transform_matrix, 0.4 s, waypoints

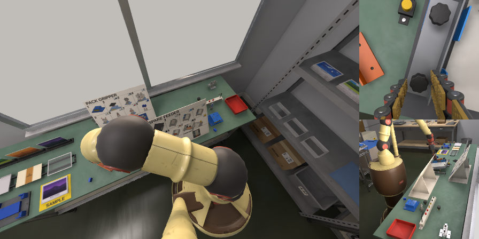R 272 544 111, 20 6 -98, 56 -83 6, 38. Base. Camera 38 190 947, 47 -7 -88, -13 -99 1
matrix: 0.805 0.561 0.195 0.272 0.561 -0.826 0.060 0.544 0.195 0.061 -0.979 0.111; gripper: 0.038
base: 0.000 0.000 0.000

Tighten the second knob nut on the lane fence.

matrix: 0.809 0.555 0.195 0.272 0.556 -0.829 0.054 0.544 0.191 0.065 -0.979 0.111; gripper: 0.017
